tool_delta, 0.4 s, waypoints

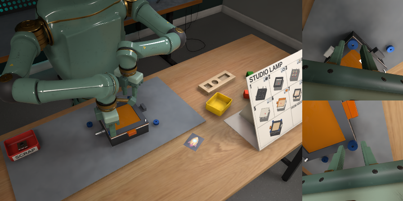R -150 727 618, 0 100 0, 36 0 -93, 38. L -94 728 809, -1 100 0, 86 1 -51, 37. Base. Camera 828, 0 69 73, 100 1 0

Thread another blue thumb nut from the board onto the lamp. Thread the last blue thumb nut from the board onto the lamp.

R483470479500500394500 L496532478501500399500
